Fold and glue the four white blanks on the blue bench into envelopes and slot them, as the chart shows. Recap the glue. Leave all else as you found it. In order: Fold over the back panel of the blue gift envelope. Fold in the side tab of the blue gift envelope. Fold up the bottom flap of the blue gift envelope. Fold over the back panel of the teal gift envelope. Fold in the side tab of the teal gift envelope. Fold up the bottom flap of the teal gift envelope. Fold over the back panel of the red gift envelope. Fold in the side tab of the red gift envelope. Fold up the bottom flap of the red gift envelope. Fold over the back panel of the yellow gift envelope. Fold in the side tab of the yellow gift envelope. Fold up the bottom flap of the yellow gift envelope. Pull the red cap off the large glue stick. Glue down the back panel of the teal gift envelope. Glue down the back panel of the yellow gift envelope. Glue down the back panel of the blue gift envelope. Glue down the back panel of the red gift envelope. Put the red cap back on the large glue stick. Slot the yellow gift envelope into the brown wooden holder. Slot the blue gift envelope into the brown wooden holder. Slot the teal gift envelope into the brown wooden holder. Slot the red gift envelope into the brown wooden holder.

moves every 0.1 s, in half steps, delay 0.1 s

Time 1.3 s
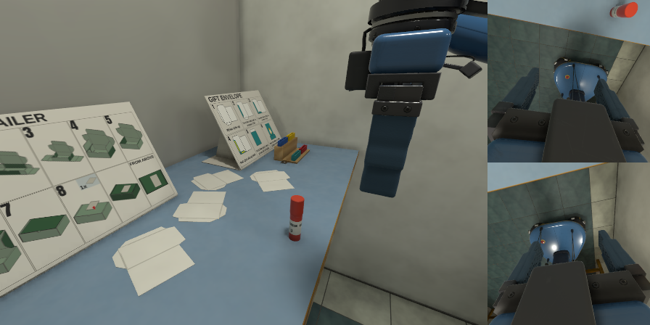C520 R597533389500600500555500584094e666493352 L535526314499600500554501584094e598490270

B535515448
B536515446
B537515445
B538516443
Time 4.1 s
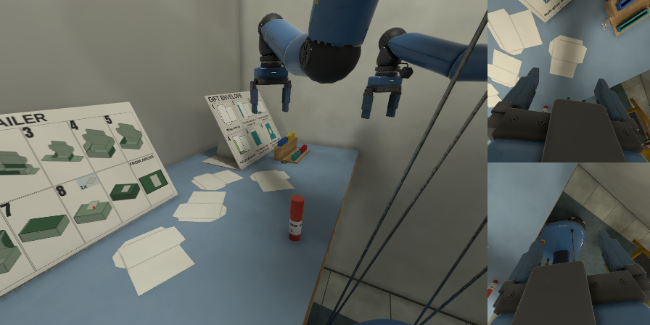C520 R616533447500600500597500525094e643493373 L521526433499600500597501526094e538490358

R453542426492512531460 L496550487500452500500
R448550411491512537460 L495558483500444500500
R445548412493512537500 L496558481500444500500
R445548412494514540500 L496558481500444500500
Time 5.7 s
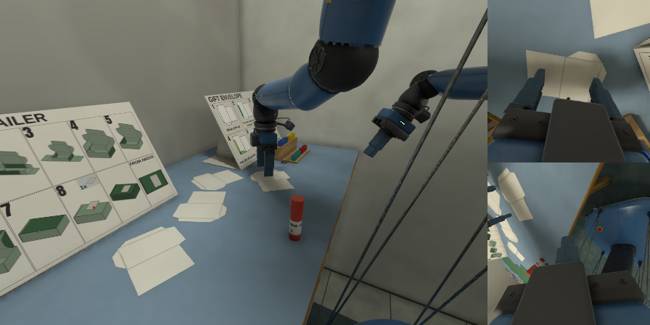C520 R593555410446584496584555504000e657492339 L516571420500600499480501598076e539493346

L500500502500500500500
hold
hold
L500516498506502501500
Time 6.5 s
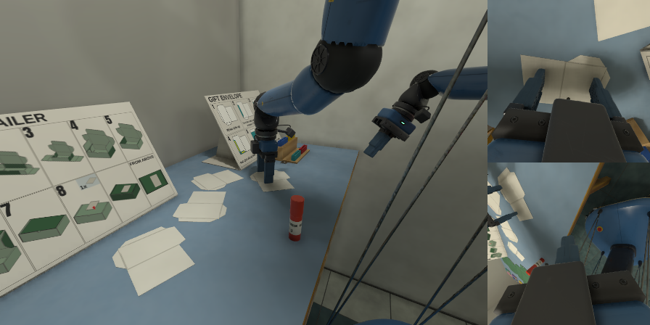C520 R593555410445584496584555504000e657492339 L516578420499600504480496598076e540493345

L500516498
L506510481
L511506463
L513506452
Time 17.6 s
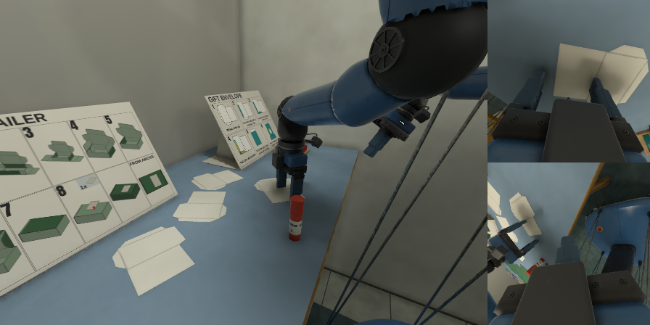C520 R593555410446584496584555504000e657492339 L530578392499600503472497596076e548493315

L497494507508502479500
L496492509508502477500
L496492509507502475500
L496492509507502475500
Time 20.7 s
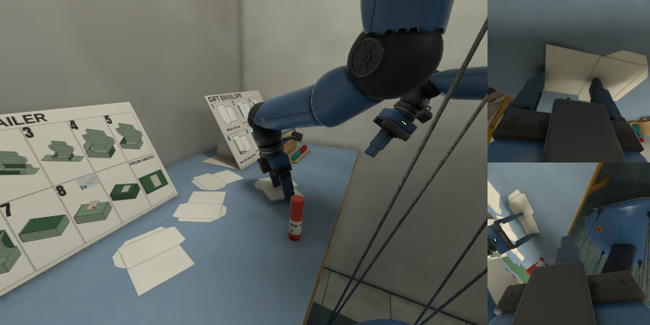C520 R593555409445584497584555504000e657492339 L529579397528596506473502596076e546495328

L503524496489500496500
L503524496487500495500
L502522498485500495500
L502522498483500495500
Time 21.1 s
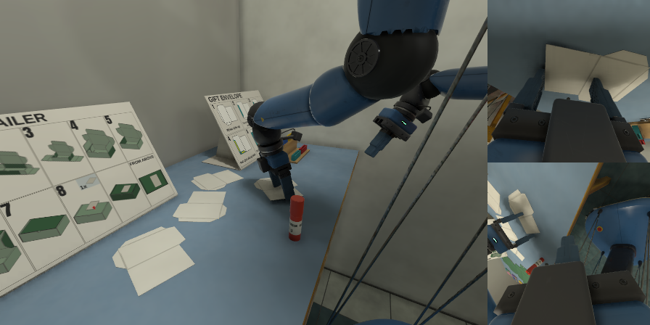C520 R593555409445584497584555504000e657492339 L529579398529596503473505596076e545495329

L502522498483500493500
L502520498479500492500
L502520498475500491500
L502518498473500491500
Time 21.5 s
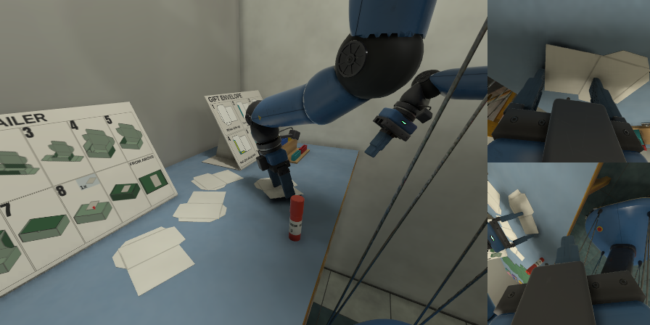C520 R593555409445584497584555505000e657492339 L528578398532595495473514595076e542495334

L502518498473500491500
L500520498479500494500
hold
hold
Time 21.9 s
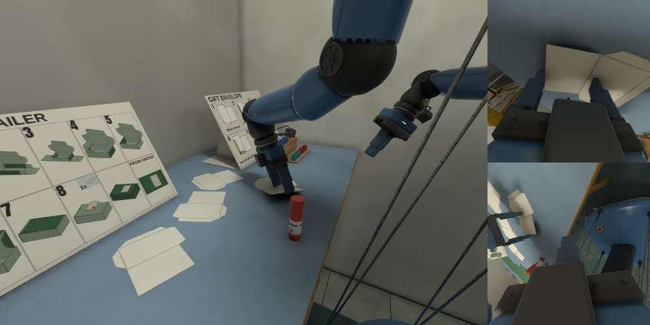C520 R593555409445584497584555504000e657492339 L528576398534593485474525593074e540494339

L503526496491500496496
L503526496491500496506
hold
hold
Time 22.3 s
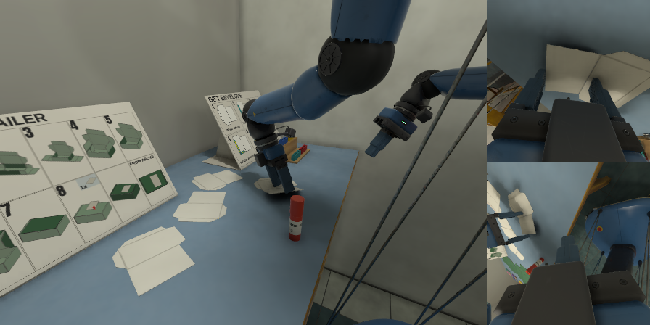C520 R593555409445584497584555505000e657492339 L528576398534593485474525593074e540494340

hold
hold
hold
hold
hold
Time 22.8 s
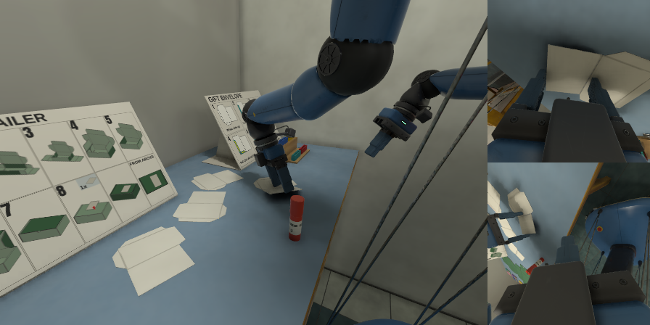C520 R593555409445584497584555504000e657492339 L528576399534593485474525593071e540494340

L503522494481500492500
L501518496467500490500
L500516498461500489500
L500516498461500489500
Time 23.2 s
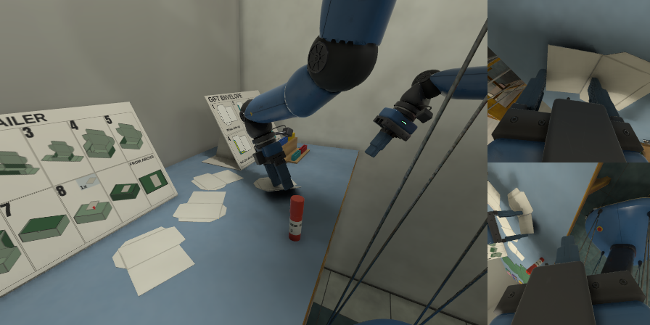C520 R593555409445584497583555504000e657492339 L528575399538588472475539589071e536492349

L500518498463500489500
L500518498465500489500
L501520496475500493500
L503520493
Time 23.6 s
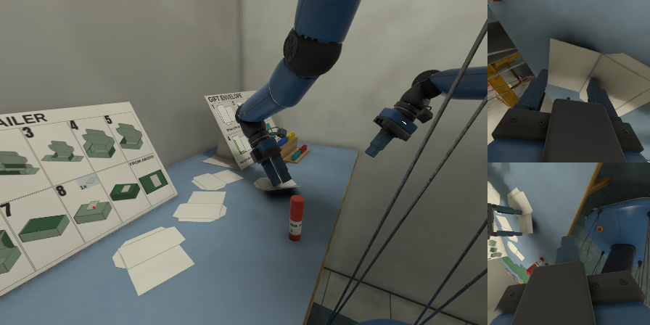C520 R593555409445584497584555504000e657492339 L528573401543578455478557579066e529487365

L504514491
L504504491
L504494491
L503488493
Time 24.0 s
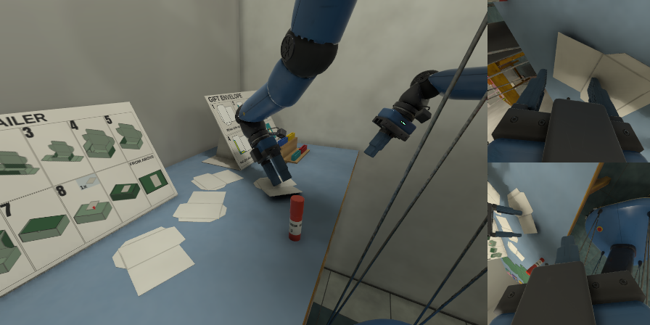C520 R593555410445584496584555504000e657493339 L528572400543577454478559578070e530488363

L500488498
hold
hold
hold
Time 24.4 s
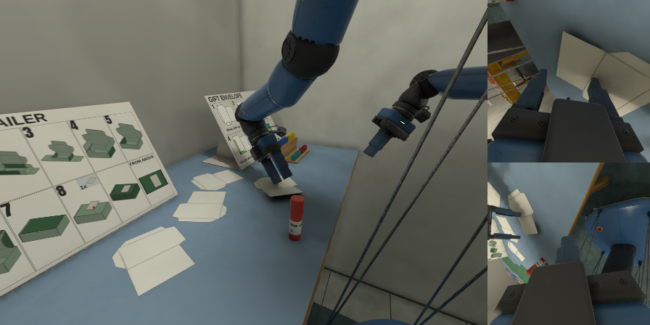C520 R593555410445584496584555504000e657493339 L528571400544577453478560577070e530488362

L501500496500500500506
L501500494504500501500
L504506489521500506500
L507512485539500511500
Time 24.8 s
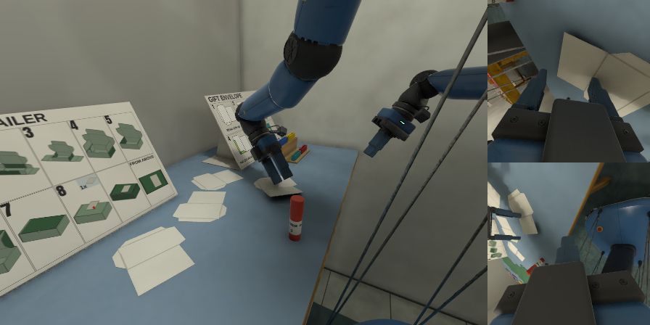C520 R593555410446584496584555504000e657492339 L528571399542581459477554581076e533490356

L508516479550500514500
L506516481555502519500
L503524484550504546500
L500530490539506573500
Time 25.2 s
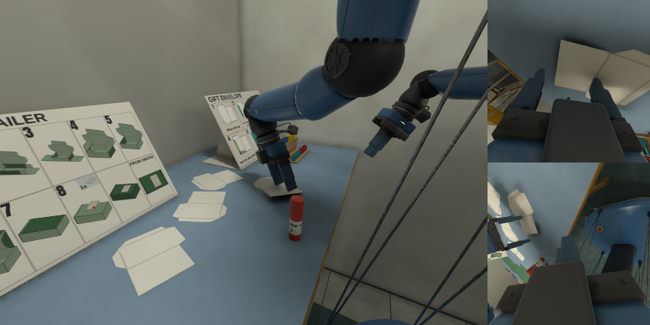C520 R593555409445584496584555504000e657492339 L529575395523597492472514595076e545495328

L501518496524504554500
L502506502510502520500
L500502502
hold
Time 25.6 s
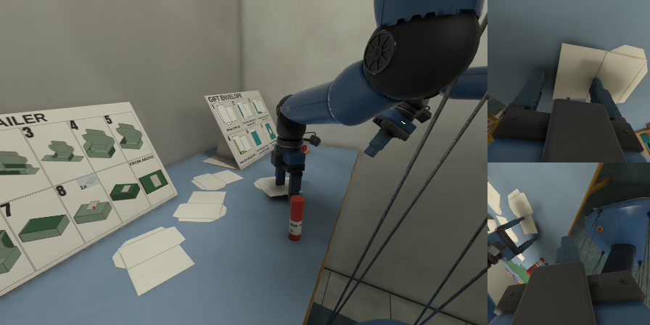C520 R593555409445584496584555504000e657492339 L530577394499600503473497596076e547494318

L498502500502500500460
L498504502508504501460
L500506502512508502460
L500504500508506501500
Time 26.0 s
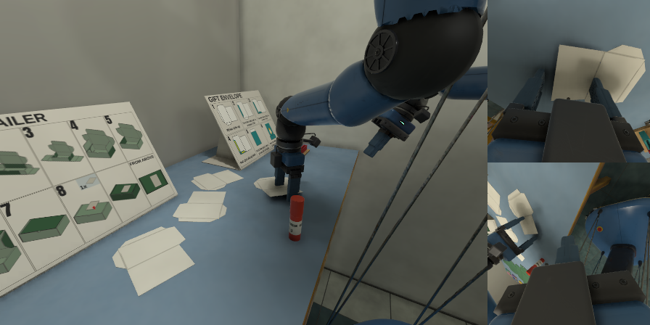C520 R593555410446584496584555504000e657492339 L529578395498600507475493597076e547494317

L500502500504502501460
L500498500500500500460
L501496496498500500460
L501492494498500500500
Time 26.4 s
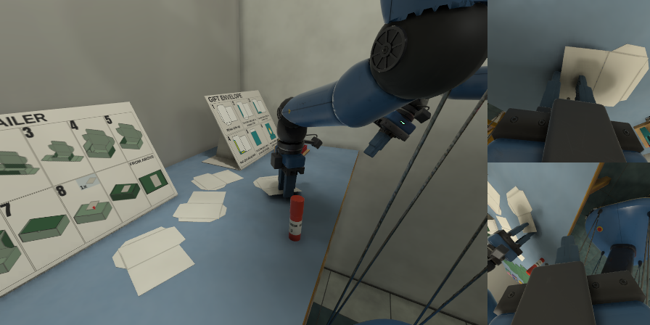C520 R593555410445584496584555504000e657492339 L529577395498600509477490597022e548493315

L502492490494500499500
L501480496486500497500
L499462506478500496500
L497462516478500496500
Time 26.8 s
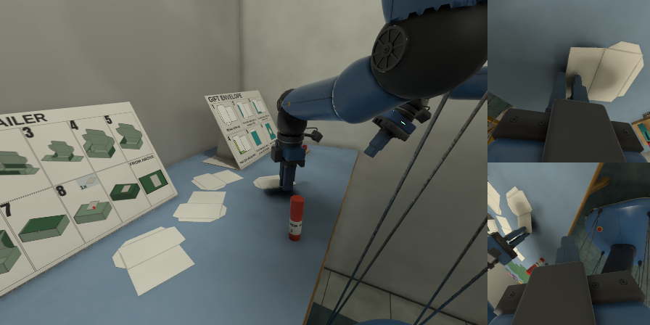C520 R593555409445584496584555504000e657492339 L529571395499600503477497597009e547494317

L494474521481500494500
L493482525477500494500
L492484529471502494500
L492488531467502492500
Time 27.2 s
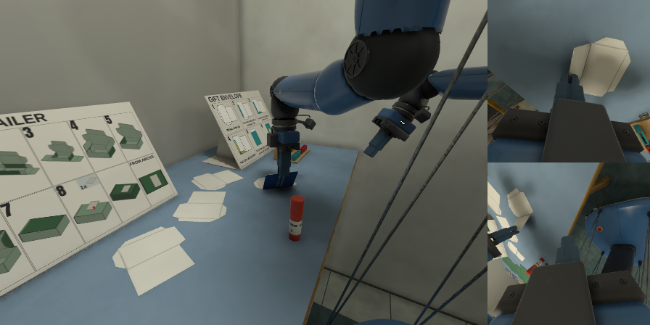C520 R593555409445584496584555504000e657492339 L528565401503599487477513597003e544495331

L492492533463500491500
L491500535459498490500
L491502539459500490500
L492504529467500492500
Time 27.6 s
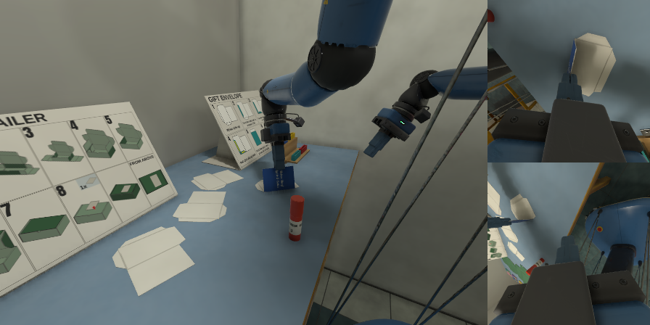C520 R593555410446584496584555504000e657492339 L526565409509591460479541589000e538491357

L494504519477500494500
L495506513481500494500
L495506515482500497500
L495506515482500497500
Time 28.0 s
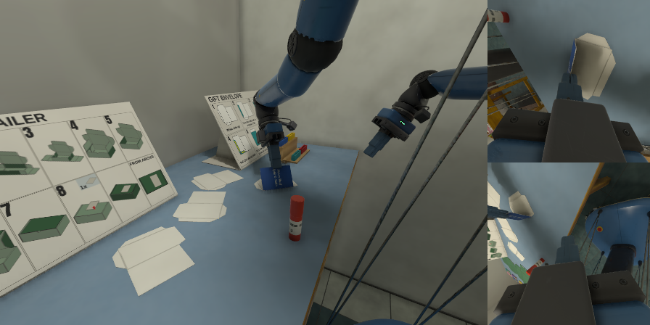C520 R593555410446584496584555504000e657492339 L524567413513583445481556580000e534482375

L498504512
L502498500506500501500
L504494491518500503500
L503492484521500506500
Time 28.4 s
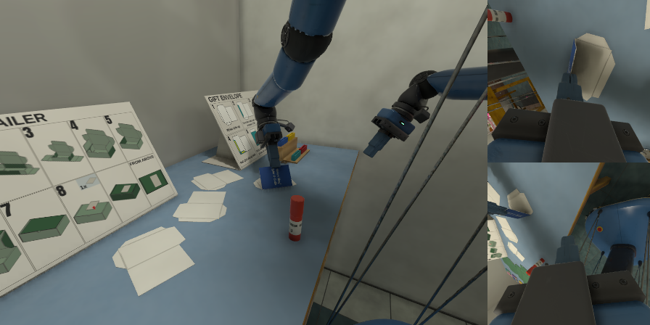C520 R593555410446584496584555504000e657492339 L524567414513582445481557580000e533480379

L503492486521500506500
L505492485527500507500
L506492481535500509500
L504490476541500510500
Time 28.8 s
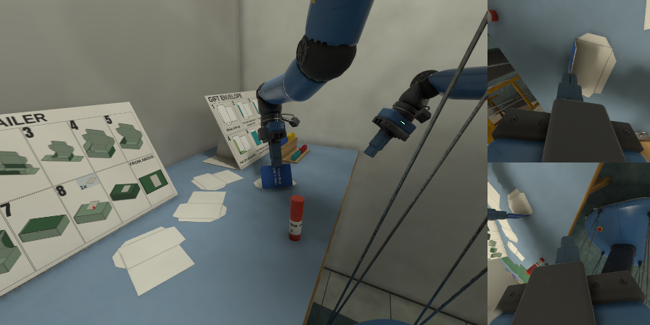C520 R593555410445584496584555504000e657492339 L525564411508594466478535591000e539491354

L505488474545500511500
L508488471549500511500
L506490477539500509500
L504494489
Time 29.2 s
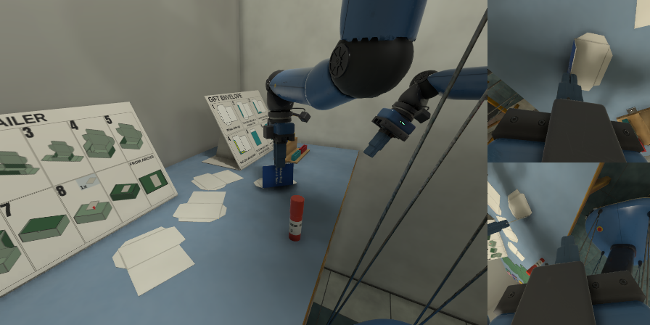C520 R593555409445584496584555504000e657492339 L526562405500600498477502597000e545495329

L500500500504500501500
L500502502
hold
hold
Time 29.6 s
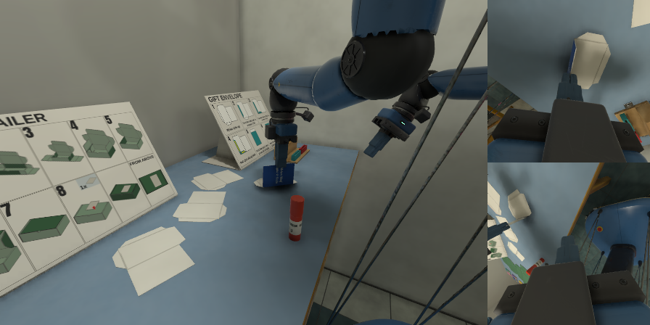C520 R593555410446584496584555504000e657492339 L526562405500600499477501597000e545495328

hold
L501498494500500500540
L501500492500500500540
L502506488500500500540
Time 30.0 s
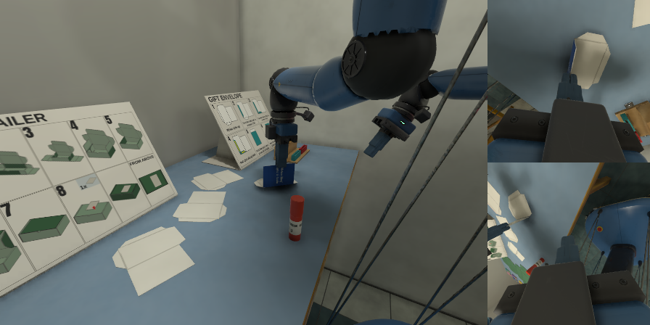C520 R593555409445584496584555504000e657492339 L527562404500600499477501597000e545495327

L503514486500500500540
L502528488500500500540
L501538492500500500540
L501528496500500500539
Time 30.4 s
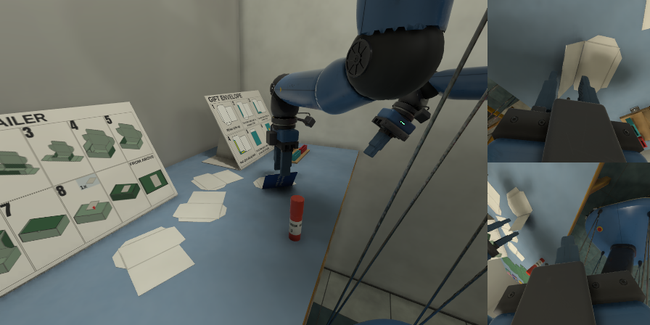C520 R593555410445584496584555504000e657492339 L527567402500600499477501597052e545495325

hold
hold
hold
L502514509500502500500
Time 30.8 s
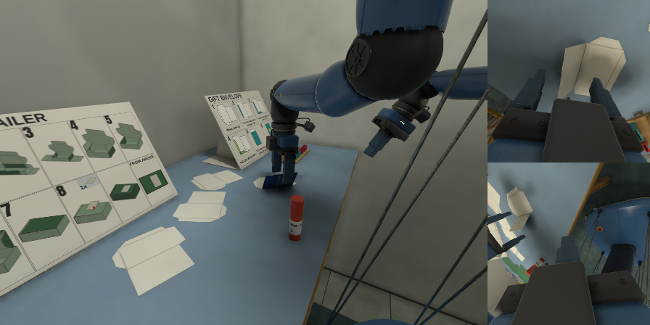C520 R593555410446584496584555504000e657492339 L527569402500600499477501597076e545495325

L503528517
L501536515
L499536508
L500524502
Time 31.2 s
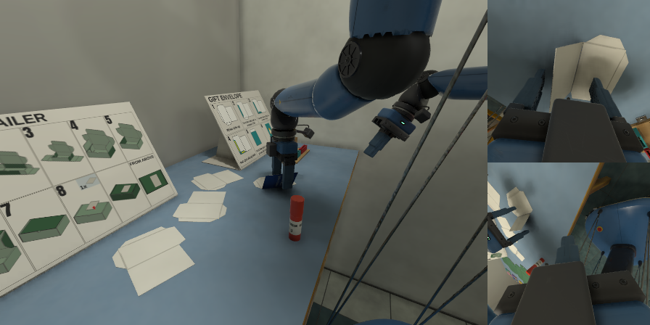C520 R593555410446584496584555504000e657492339 L527576404500600499478501597076e544495330

hold
hold
hold
L500512500500502500460
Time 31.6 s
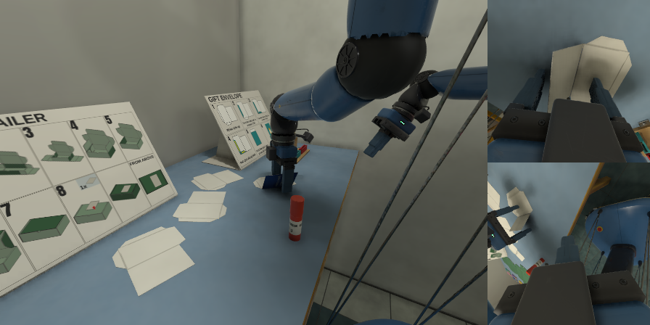C520 R593555410445584496584555504000e657492339 L528577404500600499478501597076e544495330

L500524500498502500460
L500518502498500500460
L500506500500498500460
L501506494498500500460
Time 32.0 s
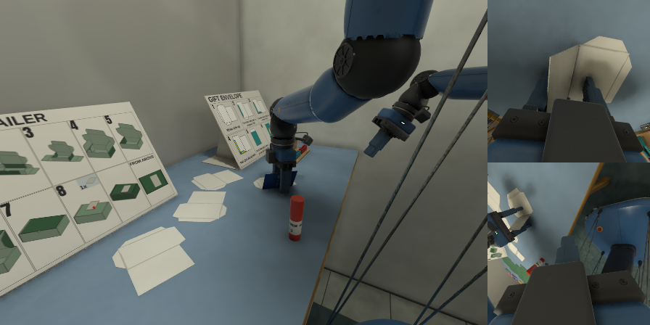C520 R593555410445584496584555504000e657492339 L527580406500600500478500598038e544495332

L501506492498500500462
hold
hold
hold
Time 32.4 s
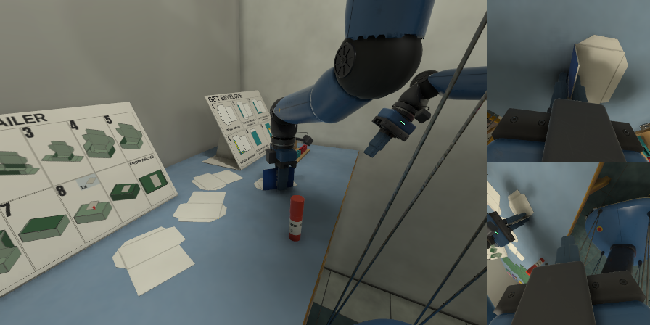C520 R593555410445584496584555504000e657492339 L527580405500600499478501598005e544495331

hold
hold
R467520481 L498462498498502500500
R436538461 L497424495498506500500
R427544454 L499426494504518499500
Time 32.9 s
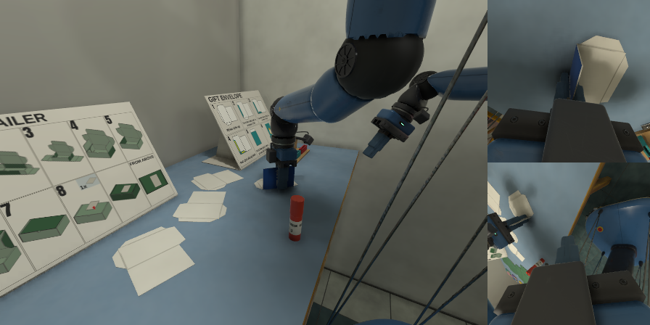C520 R588558407446584496584554504000e659493341 L527574405500600499479501598005e545495329

R429542456 L504454491508532500500
R429542454 L507478487510546500500
R431542456 L509492485510556500500
R440546462 L507498483513558498500
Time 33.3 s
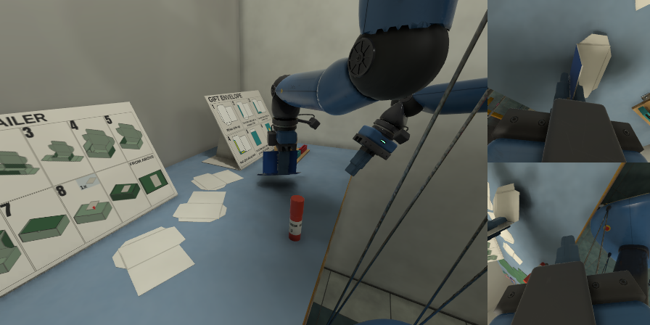C520 R572568397446584496584554504000e659494349 L528565402501600505507495600005e546494321

R453544471 L507498483513558496500
R475526481 L509498483511558494500
R493508493 L511498484511558494500
L512500480511558494500
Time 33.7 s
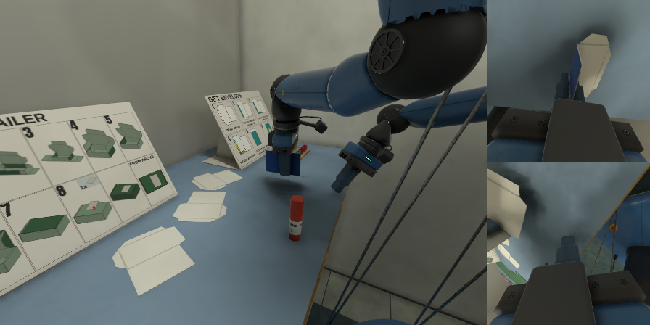C520 R564575392446584496584554504000e657494352 L530565399508599512549485586005e549493315

L512498480510558492500
L510496480508558489500
L510498478508558489500
L510500478508560489500
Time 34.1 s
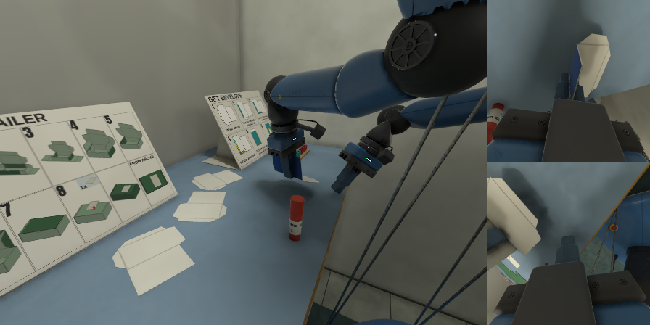C520 R564575392445584496584555504000e657494352 L532565395519597514577477560005e551493314

L508498477506560489500
L508498477504558489500
L510498478502554488500
L507498485501534492500
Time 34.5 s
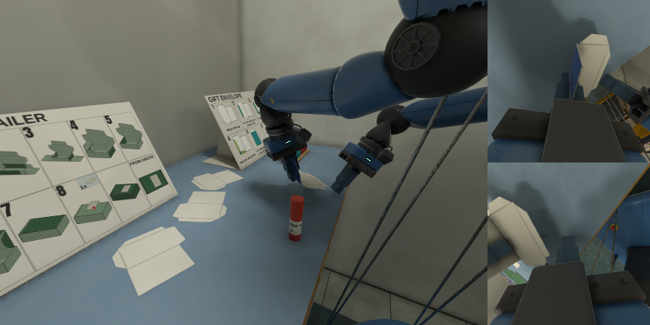C520 R564575392445584496584555504000e657494352 L535565389534594506593466515005e551494317

hold
hold
R474508499 L500504500500500502500
R451516499 L500510498
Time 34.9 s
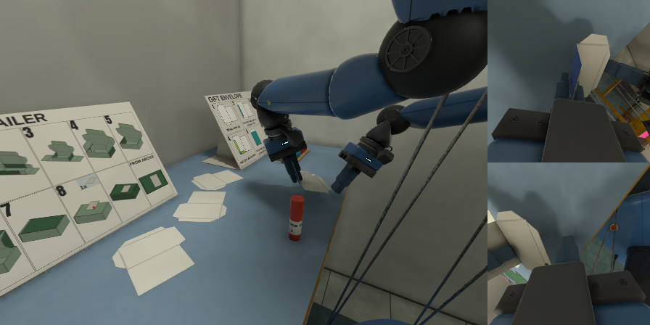C520 R564575392446584496584555504000e657494352 L535564388536593503593464506005e551494318

R459514500 L500520500499500504500
R480508498 L500530502499500508500
R492504499 L500532500499500518500
L500528500499500528500
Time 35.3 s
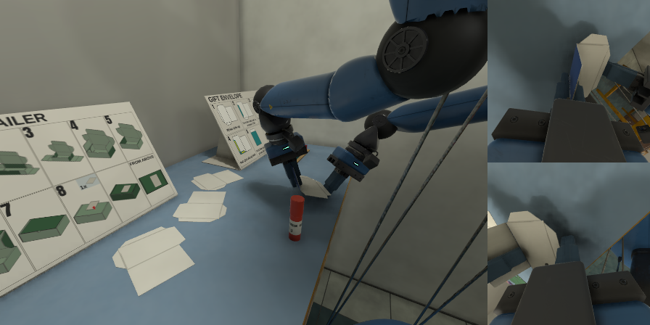C520 R556578392446584496584554504000e650495357 L535570388531595501595469506005e550494317

L502524500498500532500
L502522500498500530500
L502524500499500526500
L502526500500500520500
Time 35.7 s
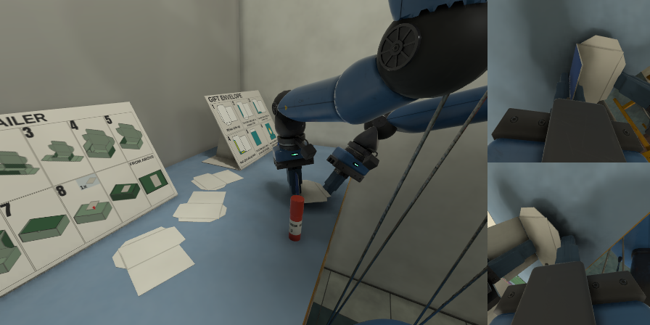C520 R556578392446584496584554504000e650495357 L535575388508600500600492506005e548493314

L500526498500500512500
R498498500 L498524498499500506500
R490496498 L500514500
R482494499
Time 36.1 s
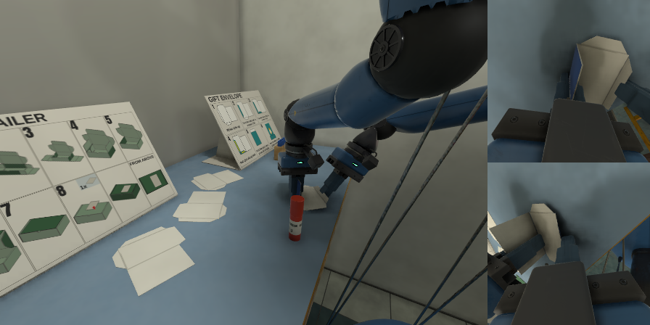C520 R556578392446584496584554504000e650495357 L535580388500600500600500506005e547493314

R476494497
R476496499
R482498499
R490502500
